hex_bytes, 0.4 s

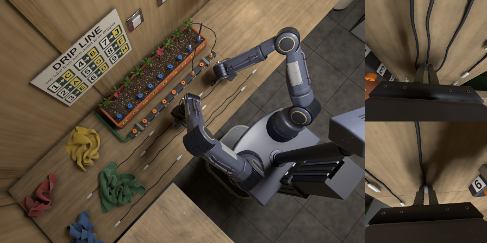R 265 1292 563, 35 86 36, -72 0 69, 11. L -33 1290 248, -35 86 -37, 72 0 -69, 11. Base. Camera 1307, 0 98 21, 100 0 0

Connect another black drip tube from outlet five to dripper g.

7347E460E7CE8B58BEFFF7AF7A45AC8148C67CBFFF800800800
